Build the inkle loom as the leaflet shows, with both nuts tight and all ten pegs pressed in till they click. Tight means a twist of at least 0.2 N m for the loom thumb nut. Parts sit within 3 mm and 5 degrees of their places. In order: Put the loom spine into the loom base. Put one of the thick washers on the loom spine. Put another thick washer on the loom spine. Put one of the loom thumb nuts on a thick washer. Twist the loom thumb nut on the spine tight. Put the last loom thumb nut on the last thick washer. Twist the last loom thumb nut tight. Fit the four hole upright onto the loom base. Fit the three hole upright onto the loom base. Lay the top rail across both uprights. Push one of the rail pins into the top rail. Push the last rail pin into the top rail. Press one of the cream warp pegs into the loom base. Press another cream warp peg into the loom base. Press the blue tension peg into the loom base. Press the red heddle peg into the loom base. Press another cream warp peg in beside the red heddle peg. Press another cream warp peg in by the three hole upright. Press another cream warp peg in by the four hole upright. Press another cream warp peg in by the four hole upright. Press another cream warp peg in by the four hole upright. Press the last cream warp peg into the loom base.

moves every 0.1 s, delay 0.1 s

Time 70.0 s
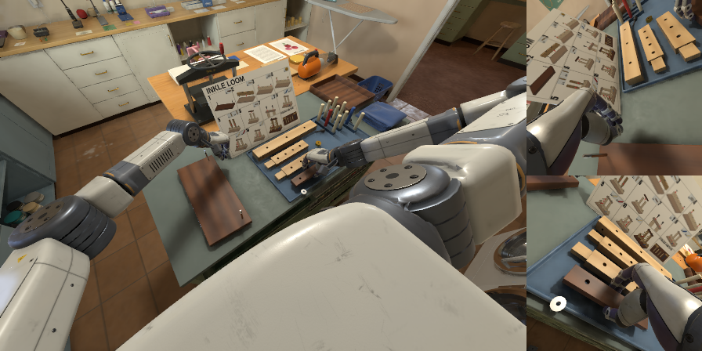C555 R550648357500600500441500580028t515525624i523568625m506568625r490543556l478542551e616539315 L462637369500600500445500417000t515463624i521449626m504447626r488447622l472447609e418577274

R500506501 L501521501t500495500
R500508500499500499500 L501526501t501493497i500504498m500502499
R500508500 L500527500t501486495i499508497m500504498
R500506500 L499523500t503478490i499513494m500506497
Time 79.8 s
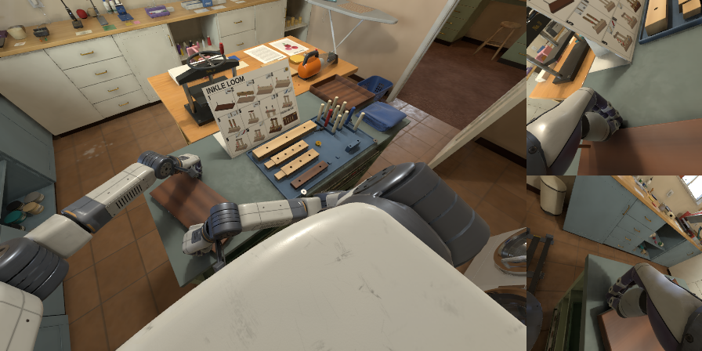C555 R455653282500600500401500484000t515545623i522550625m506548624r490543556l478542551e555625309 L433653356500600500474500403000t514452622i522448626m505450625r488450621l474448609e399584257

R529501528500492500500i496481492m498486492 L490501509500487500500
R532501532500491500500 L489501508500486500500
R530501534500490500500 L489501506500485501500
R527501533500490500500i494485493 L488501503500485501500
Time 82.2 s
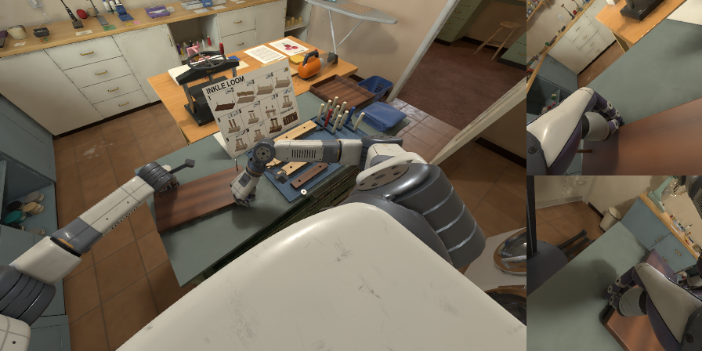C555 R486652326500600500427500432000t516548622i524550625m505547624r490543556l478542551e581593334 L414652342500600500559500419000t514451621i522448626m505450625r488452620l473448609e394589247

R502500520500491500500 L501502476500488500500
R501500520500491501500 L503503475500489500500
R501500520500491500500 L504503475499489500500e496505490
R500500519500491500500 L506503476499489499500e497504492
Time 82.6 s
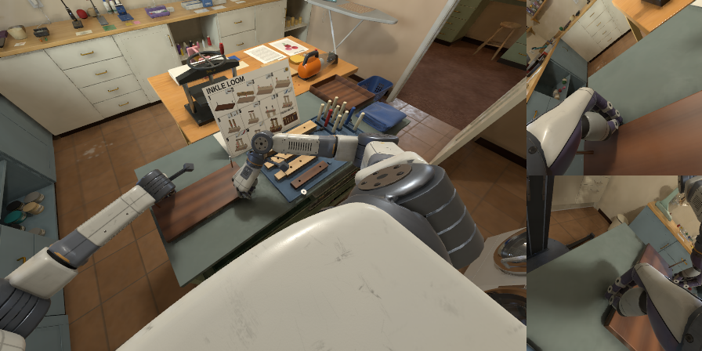C555 R488652333500600500434500424000t516548622i524550625m505547624r490543556l478542551e579593336 L414652334500600501570501429000t514451621i522448626m505449625r488452620l473448609e393592242

R498500519501491500500 L507503477499488499500
R497500518501491500500 L508503477499488500500
R497500518500491500500 L509503477499488500500
R495500520500490500500 L512503475499487500500
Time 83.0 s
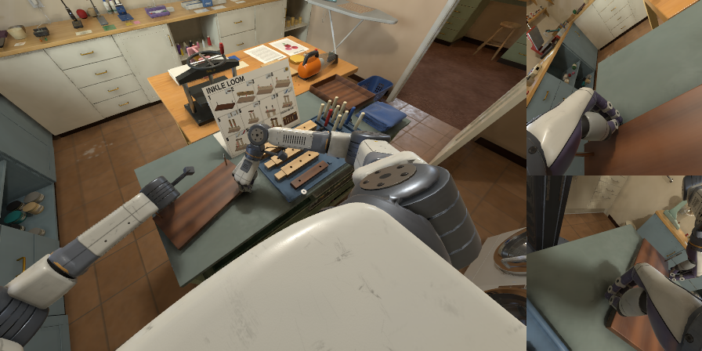C555 R488652341500600500446500416000t516548622i524550625m505547624r490543556l478542551e574593338 L416652325500600501582501443000t514450621i522448626m505449625r488453620l473448609e392594239

R493500523500488500500 L515504473499485500500
R491500524500488500500 L517504474499485500500
R490499523500489500500 L517503476499485499500e509511499
R488499520501490500500 L516503479499487499500
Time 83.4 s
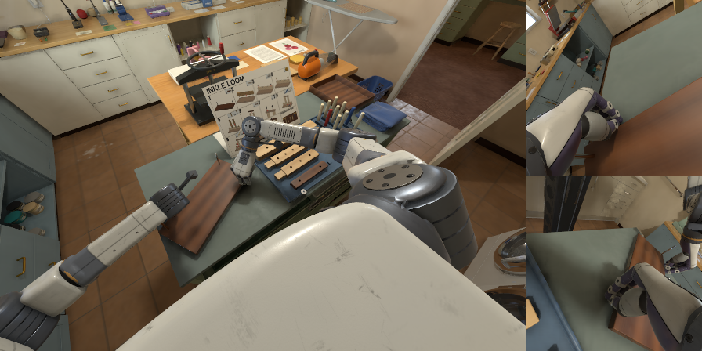C555 R485652349500600499459499409000t516548622i524550625m505547624r490543556l478542551e566594341 L420652315499600501592501461000t514450621i522448626m505449625r488453620l473448609e394598238

R487500518501490500500 L515503481499488500500
R486501515501491500500 L514503485499490500500
R486501512500493500500 L513503487499491500500
R487500510500494500500 L511503490499492499500
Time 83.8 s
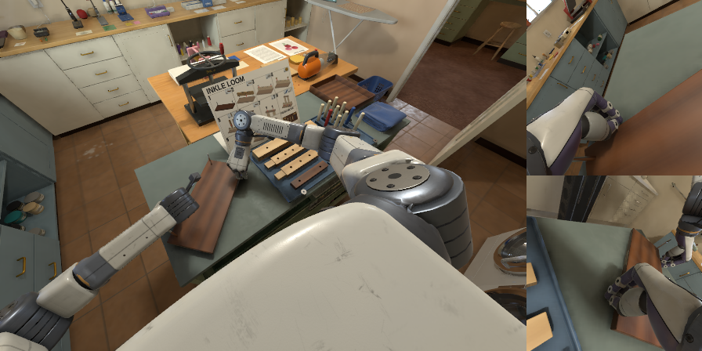C555 R481653356500600500471500404000t516548622i524550625m505547624r490543556l478542551e555594343 L425652309499600501597501477000t514450621i522448626m505449625r488453620l473448609e398602238

R489500509500495500500 L509503491499494499500
R496498505 L504501495
R503495501 L498497498500499500500
R507482499 L495484499
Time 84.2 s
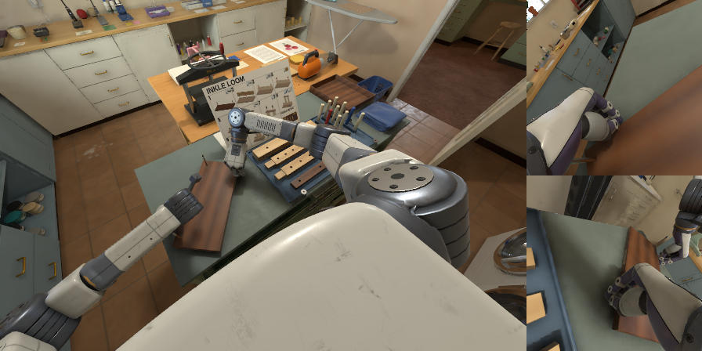C555 R479652359500600500476500403000t516548622i524550625m505547624r490543556l478542551e549593344 L427652306500600500599500484000t514451621i522448626m505449625r488453620l473448609e400604237

R507472499 L494473500e490486505
R504476499 L496478500e491486506
L498491500499500500500
hold
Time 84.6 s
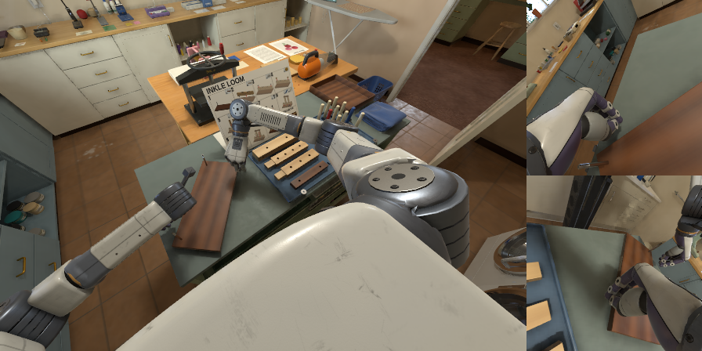C555 R481644358500600500476500403000t515548622i524550625m505547624r490543556l478542551e553591345 L425644306500600501599500484000t514451621i522448626m505450625r488453620l473448609e396600238

hold
hold
R500498500 L500498500
R500493500e500491501 L500493500e500493500
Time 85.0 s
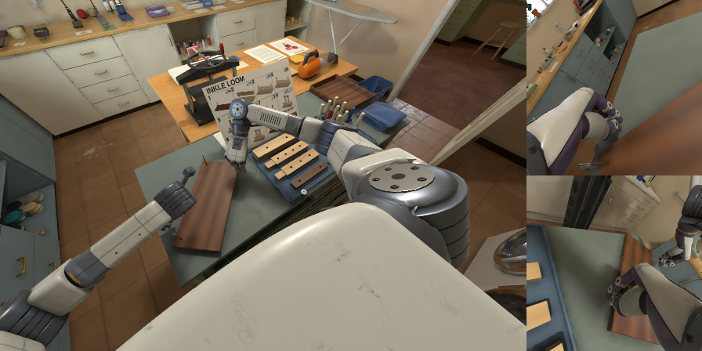C555 R481644358500600500476500403000t515548622i524550625m505547624r490543556l478542551e553591345 L425644306500600500599500484000t514451621i522448626m505450625r488453620l473448609e397600239

R500485500e501483501 L500485500e500485500
R500478500e501477501 L500478500e500478500
R500473500e501476501 L501473499e499476501
R500472500e501476501 L500472500e499476501
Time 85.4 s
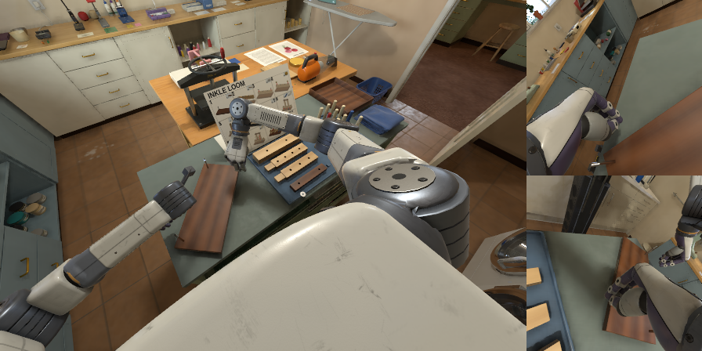C555 R481643358500600500476500403000t515548622i524550625m505547624r490543556l478542551e553591346 L425643306500600500599500484000t514451621i522448626m505450625r488453620l473448609e396601239

R500476500e500478500 L500476500e500478500
R500479500e500478500 L500479500e500478499
R500478500e500478500 L500478500e500478500
R500478500e500478500 L500478500e500478500
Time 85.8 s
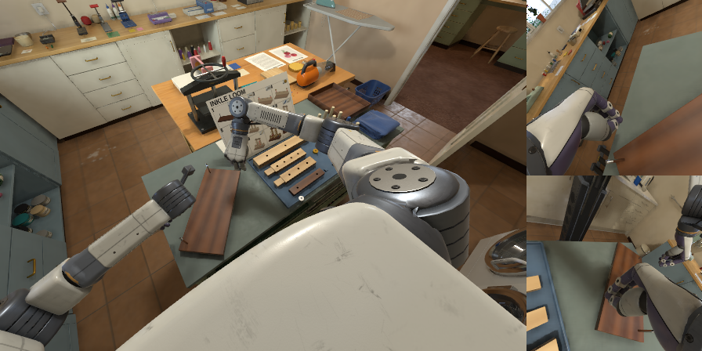C555 R481642358500600500476500403000t515548622i524550625m505547624r490543556l478542551e553590346 L425642306500600500599500484000t514451621i522448626m505450625r488453620l473448609e396601239

R500478500e500478500 L500478500e500478500
R500479500e500478500 L500479500e500478500
R500480500e500479500 L500480500e500479500
R500482500e500480499 L500482500e500480499
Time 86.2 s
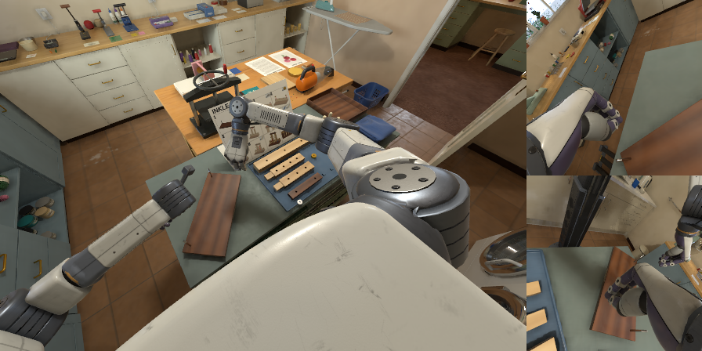C555 R481642358500600500476500403000t515548622i524550625m505547624r490543556l478542551e553590346 L425642306500600500599500484000t514451621i522448626m505450625r488453620l473448609e396600239

R500487500e499483499 L500487500e501482498
hold
hold
hold
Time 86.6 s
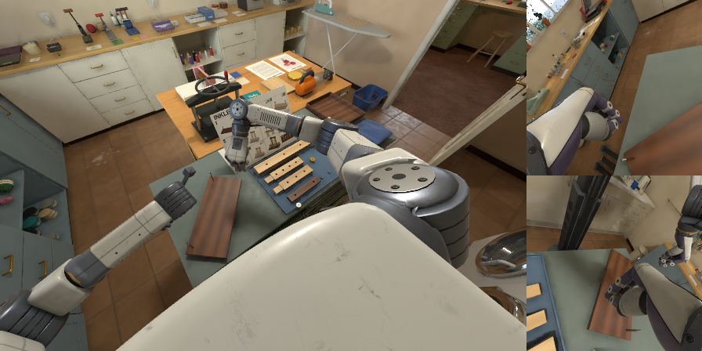C555 R481644358500600500476500403000t515548622i524550625m505547624r490543556l478542551e553590346 L425644306500600500599500484000t514451621i522448626m505450625r488453620l473448609e396600239

hold
hold
hold
B500496503
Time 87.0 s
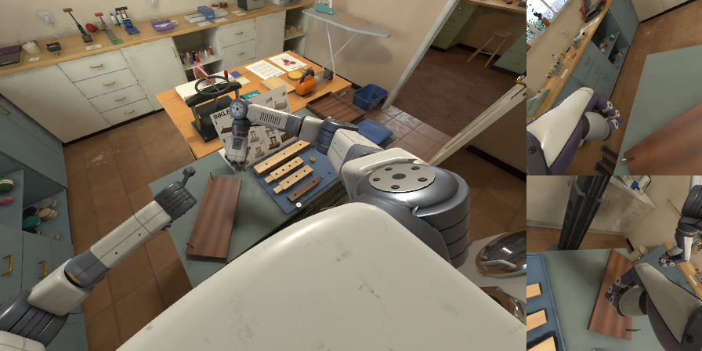C555 R481644358500600500476500403000t515548622i524550625m505547624r490543556l478542551e553590346 L425644306500600500599500484000t514451621i522448626m505450625r488453620l473448609e397600239

B500488510
B499476519
R502501502 B498464527
B498453535
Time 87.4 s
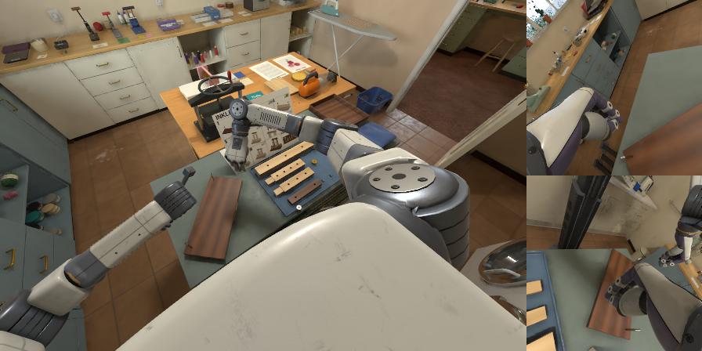C555 R481643358501600500476500403000t515548622i524550625m505547624r490543556l478542551e554590345 L426644306500600500599500484000t514451621i522448626m505450625r488453620l473448609e396600240

B497445541
B494439547
B491435550
B488433552
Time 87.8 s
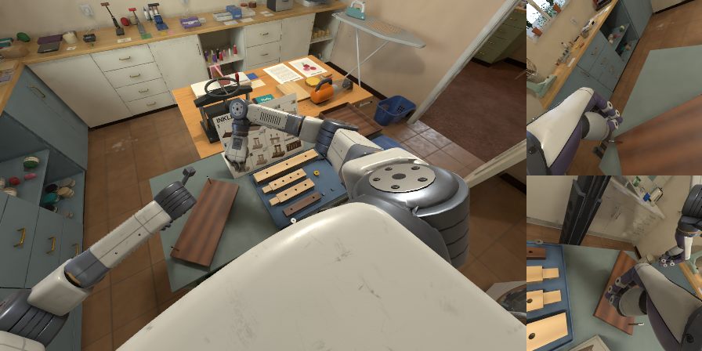C555 R481644358500600500476500403000t515548622i524550625m505547624r490543556l478542551e552590343 L425644306500600500599500484000t514451621i522448626m505450625r488453620l473448609e394600239

B486433552
B485437549
B483442546
B483449541
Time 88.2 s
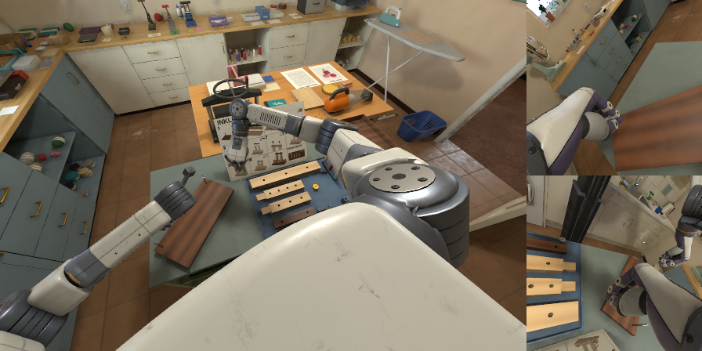C555 R481644358500600500476500403000t515548622i524550625m505547624r490543556l478542551e551590344 L425644306500600500599500484000t514451621i522448626m505450625r488453620l473448609e393600239

B485457535
B487467528
B490478519
B495489510
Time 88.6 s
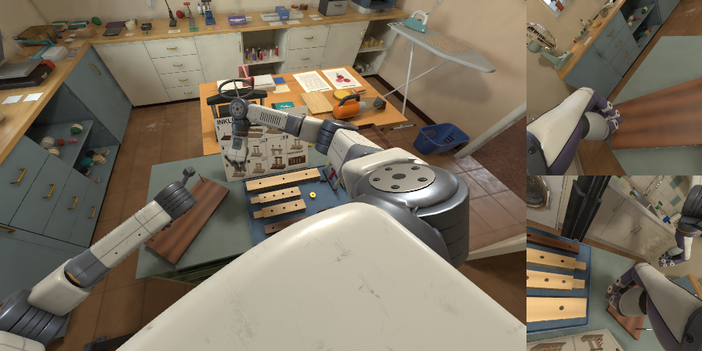C555 R481644358500600500476500403000t515548622i524550625m505547624r490543556l478542551e552590345 L425644306500600500599500484000t514451621i522448626m505450625r488453620l473448609e396600238

hold
L497501500
hold
hold
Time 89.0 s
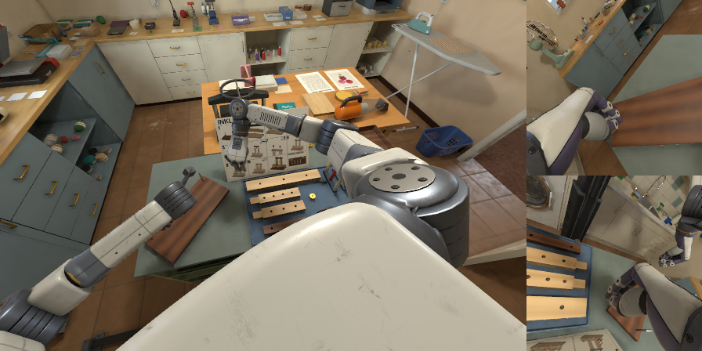C555 R481644358500600500476500403000t515548622i524550625m505547624r490543556l478542551e554590346 L425644306500600500599500484000t514451621i522448626m505450625r488453620l473448609e397600239

hold
hold
hold
hold
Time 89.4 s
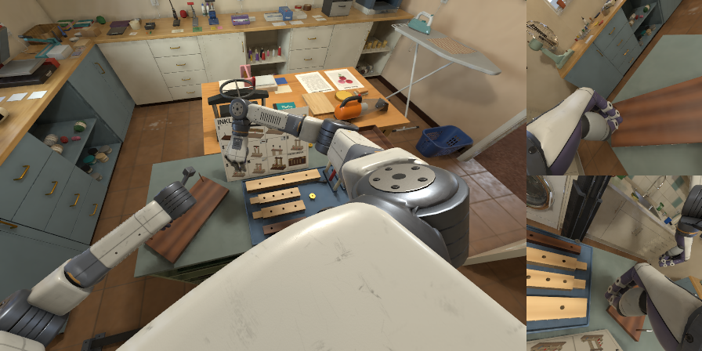C555 R481644358500600500476500403000t515548622i524550625m505547624r490543556l478542551e553590346 L425644306500600500599500484000t514451621i522448626m505450625r488453620l473448609e396600239

Rt503520490i497489495m500493495
Rt502518491
Rt500502499i499506501m500502499r500497505l500499501
Rt498475505i500529504m500520504r500495528l502493514
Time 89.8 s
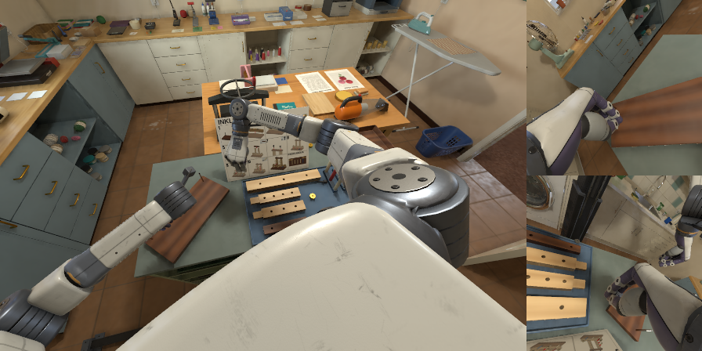C555 R481644358500600500476500403000t517548622i526551626m508548624r490543556l478542551e553590346 L425644306500600500599500484000t514451621i522448626m505450625r488453620l473448609e397600239

Rt497456505i499545501m499544504r497521559l502500540
Rt496450503i498539499m499550503r497555561l497531555
Rt500464498i497527495m497538498r496563538l487566538
Rt500476496i496514496r500543509l491563513
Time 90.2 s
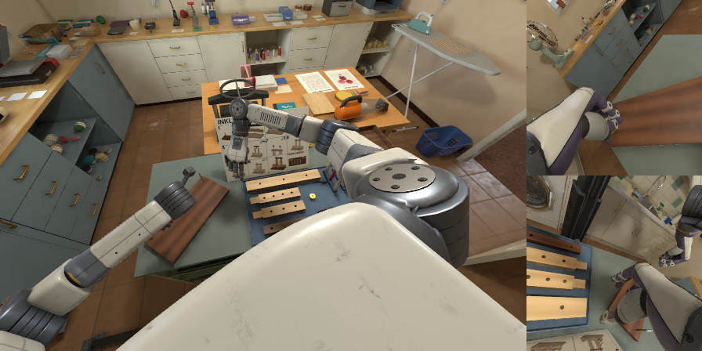C555 R481644358500600500476500403062t515512627i525592628m507586629r488557613l480540590e553590346 L425644306500600500599500484000t514451621i522448626m505450625r488453620l473448609e397600239

Rm498509498l499535496
Rt500493498m499504499r501511498l502511495
Rt500501500i499500500m499501499r500505499l501501499
R502501501500504500500t500513501i500488500m500489499r500491499l502490504 L502496503501501497500t504486492i498513494m500504497r500496501l499496501
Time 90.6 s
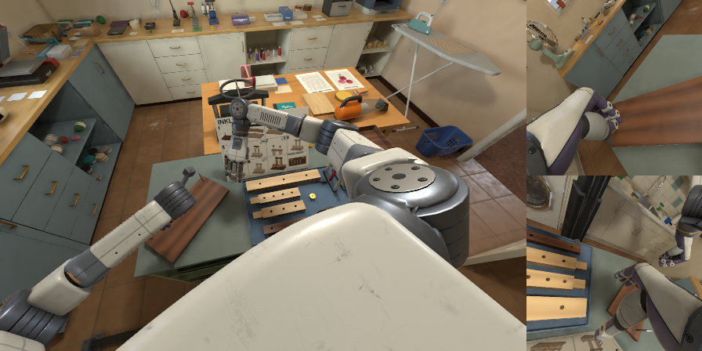C555 R481644358500600500476500403096t515488623i521604625m504606626r488603622l471602604e553590346 L425644306500600500599500484000t514451621i522448626m505450625r488453620l473448609e396600239

R506504501500510500500t500516501r500489500 L506489508503503493500t501509501i500491501m499493500r499484503l497487502
R513507502500519500500t500513500i500489499m500488500r500489500l500492503 L512478514506506486500t501527504i500475501m499475501r499474502l498477502
R518509504500528500500t500505500i500496500m500488500l499497501 L519467521509509480500t501538504i501475500m500471501r500473501l500475500
R521510505500534500500t500509500i500494500m500495500r500493500 L524460525511511475500t500531502i499483499
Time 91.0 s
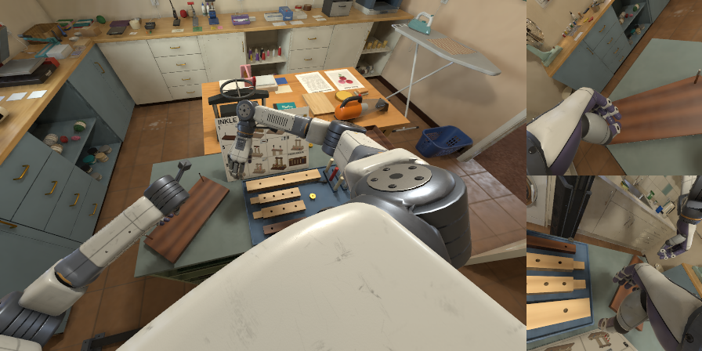C555 R484645359500600500459500409073t515504624i521591625m504594625r488592622l473587610e559591344 L429638310513599505597488478015t515465624i522434627m504435626r487433622l471431611e396599238

R523512504500535500500t500504500m500495500r500496500 L526458527511511473500i499489499m500488500r500490499l501489498e496495500
R523512504500535500500t500509500i500496500m500499500r500496500 L522465523509509477500r500494499l501494499e497496501
R522512505500535501500t501516499i500492500m500495500 L515475518507507483500m500498500
R522512505500535501500t500498500i500499500m500498500l501500500 L509487511505505490500
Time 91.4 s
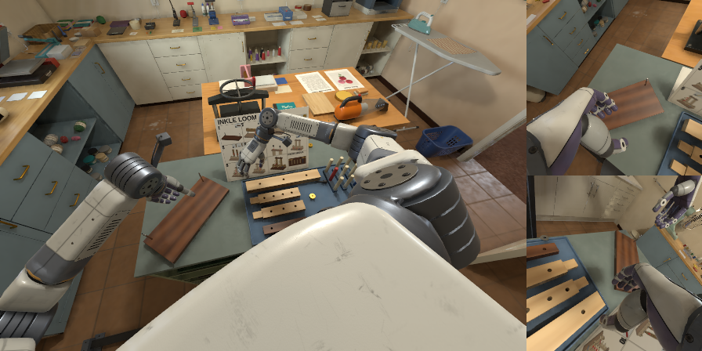C555 R493650361501600499421500439060t515512624i521585625m504587625r488587622l473585610e576590339 L439623320546588514584462462055t515488624i521419626m504418626r487419621l472416609e394597238

R523512504500535500500t500494500i500501500 L504494505503502495500
R523510503501535500500
R523510504501535500500l500501499e531476488
R523511504500534500500l499501499e526475491
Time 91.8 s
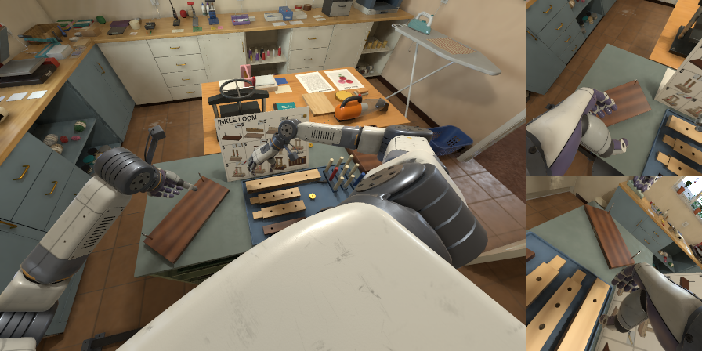C555 R502654362500600500401500484061t515509624i521585625m504585625r488586622l474585610e592584332 L441620322552584516581458458056t515489624i521418626m504418626r487417621l473415609e394598238

R522512505500535500500l499503499e522478491 L499501500
R522512504500535500500e518485490
R521511504500535501500e516496485
R521512503500535500500e514506482
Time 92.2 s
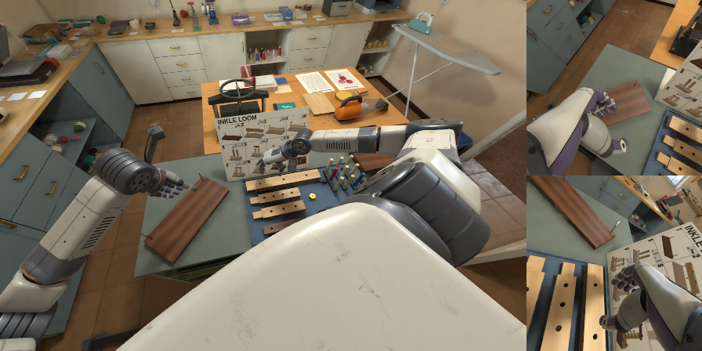C555 R510659364501600500403501526061t515509624i521585625m504585625r488586622l473584611e601576329 L441620322552584516581458458056t515489624i521418626m504418626r487417621l473415609e394598238

R521513503500536500500l500499500
R522513505500536500500
R522512506501536500500
R522511506501536499500l498507498
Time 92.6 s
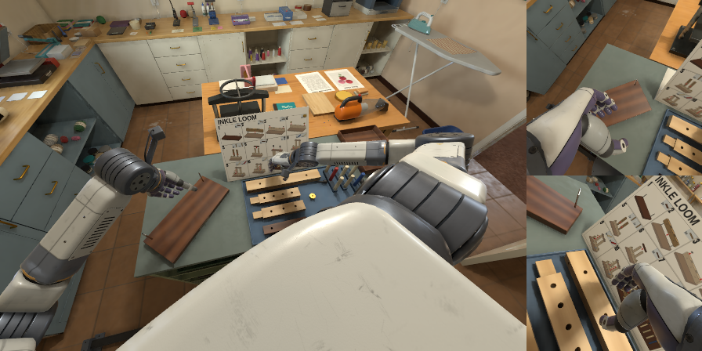C555 R518663366500600499426500568061t515509624i521585625m504585625r488586622l474581611e606579321 L441620322552584516581458458056t515489624i521418626m504418626r487417621l473415609e394598238

R521511505500536499500l498508498
R519510505500532499500
R515508504500525499500
R510505503500515499500l500499500
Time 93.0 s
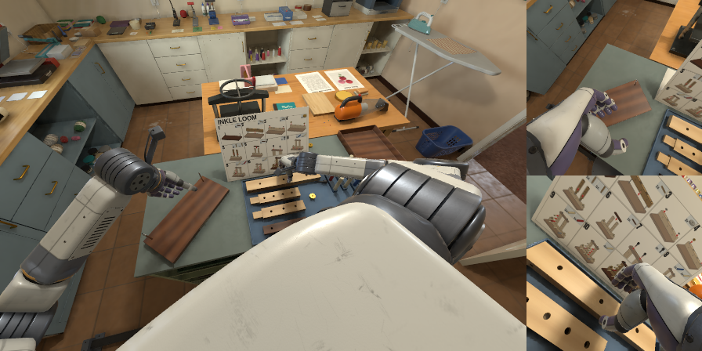C555 R527668368499600500469500595061t515509624i521585625m504585625r488586622l473584611e606590312 L441620322552584516581458458056t515489624i521418626m504418626r487417621l473415609e394598238

R504503501l499504499
R501501500500502500500
Rl499506498
R500500500l500501499
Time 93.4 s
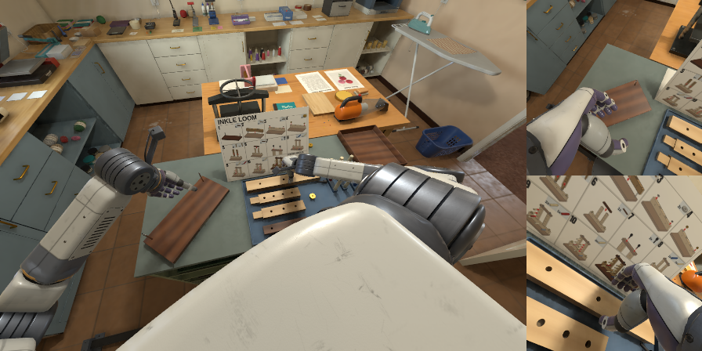C555 R529669368500600500478500598061t515509624i521585625m504585625r488586622l473585610e606594309 L441620322552584516581458458056t515489624i521418626m504418626r487417621l473415609e394598238

R500502500
R500508500l500499500
R500515499l499504499
R500522499
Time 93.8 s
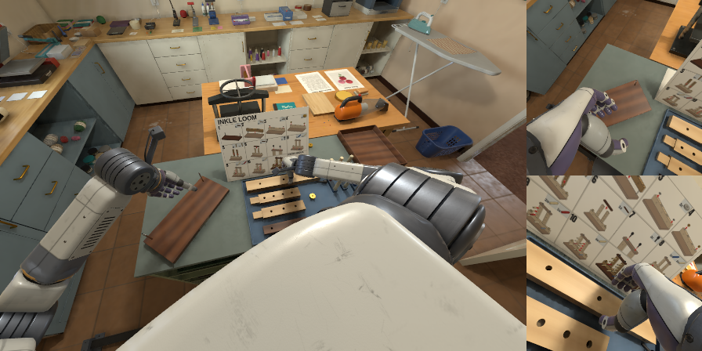C555 R529671368500600500479500598061t515509624i521585625m504585625r488586622l474582611e605595308 L441620322552584516581458458056t515489624i521418626m504418626r487417621l473415609e394598238

R500524499l499506498
R500520500l500500499
R500513500l500500499
R500507500l500499500
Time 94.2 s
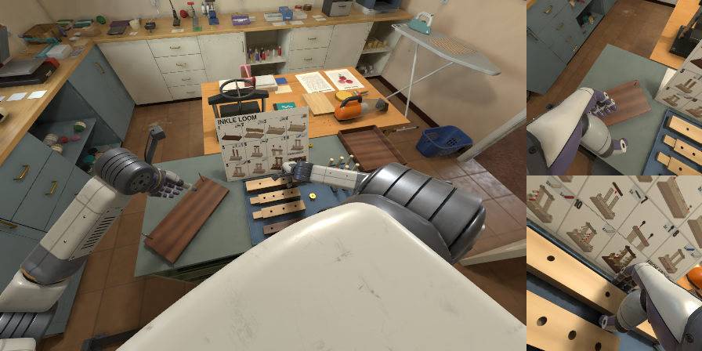C555 R529679368500600500479500598061t515509624i521585625m504585625r488586622l474583611e603600306 L441620322552584516581458458056t515489624i521418626m504418626r487417621l473415609e394598238

Rl499506498
hold
hold
Rt500505500i500495500m500495500r500495500l499503498
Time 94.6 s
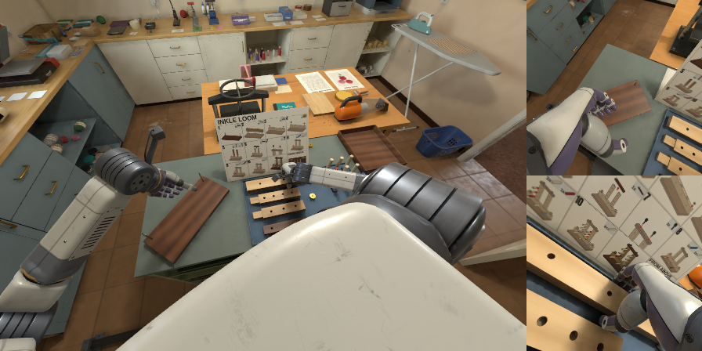C555 R529680368500600500479500598061t515509624i521585625m504585625r488586622l474584611e602601305 L441620322552584516581458458056t515489624i521418626m504418626r487417621l473415609e394598238

Rl499502499
Rt500505500i500495500m500495500l499502499
Rt500504500i500495500m500495500r500495500l499503498
Rt500504500i500495500m500495500r500495500l499503498
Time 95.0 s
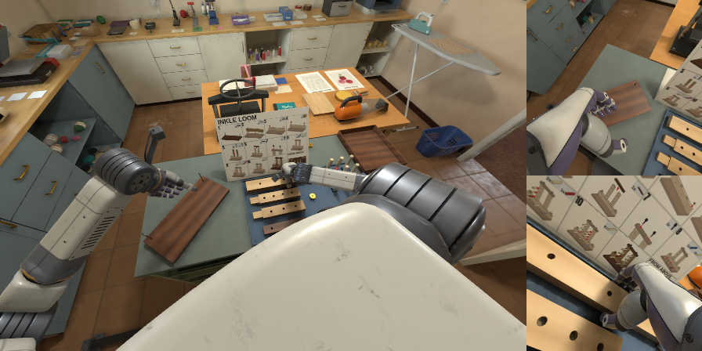C555 R529680368500600500479500598052t515513624i521580625m504580625r488582622l474582611e602601305 L441620322552584516581458458056t515489624i521418626m504418626r487417621l473415609e394598238

Rt500504500i500495500m500495500r500495500l499504498
Rt500499500i500501500m500501500r500494500l499508498
Rt501512498i500495499m500498499
Rt501524495i500489498m500495498r500497499l499506498
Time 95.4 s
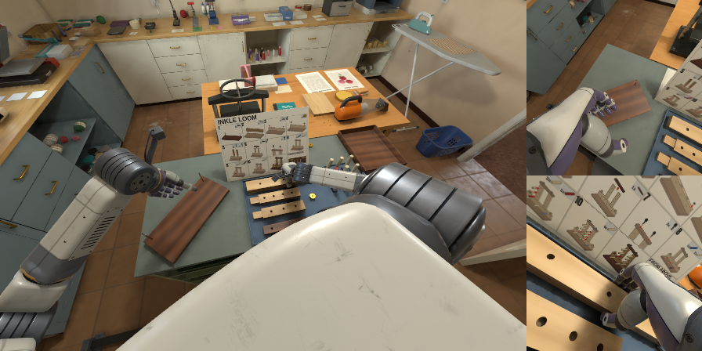C555 R529680368500600500479500598048t515514625i521578625m504578625r488576622l473586610e602601305 L441620322552584516581458458056t515489624i521418626m504418626r487417621l473415609e394598238

Rt502532492i500484497m500491498r500495499l500501500
Rr500494498
Rt502531492i500483497m500490498l500498501
Rl500499500
hold
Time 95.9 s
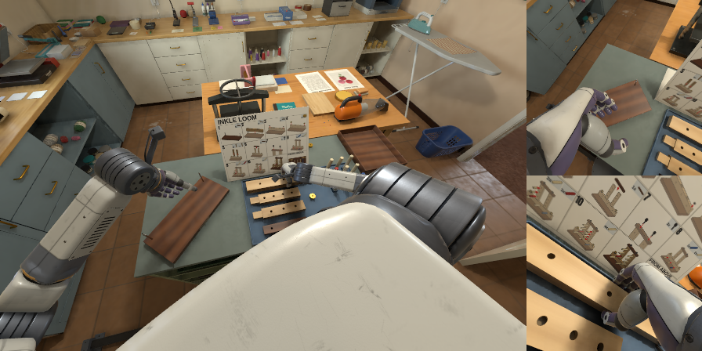C555 R529680368500600500478500598044t515517624i521576625m504577625r487576622l473588609e602601305 L441620322552584516581458458056t515489624i521418626m504418626r487417621l473415609e394598238

Rr500495499l500501500
hold
R500497500
R500492500
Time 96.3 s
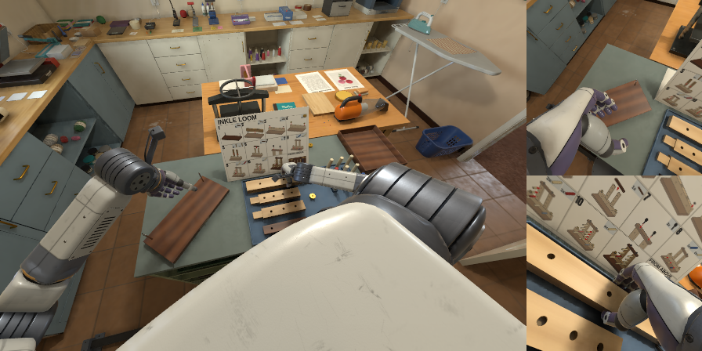C555 R529680368500600500478500598044t515517624i521576625m504576625r487576622l473587610e602601305 L441620322552584516581458458056t515489624i521418626m504418626r487417621l473415609e394598238

R499484500501500500500
R497476498502499501500
R489473493505496503500
R478475486509492507500e507496492
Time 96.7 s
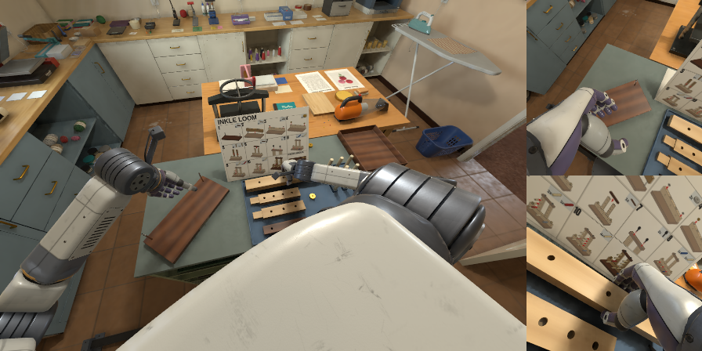C555 R528674367499600501478498597044t516517624i521576625m504576625r487576621l473588610e604599305 L441620322552584516581458458056t515489624i521418626m504418626r487417621l473415609e394598238

R468479479512489510500e503506483
R461482475514488512500e499516474
R459483474516487512500e496522468
R459483473516487512500e493523466
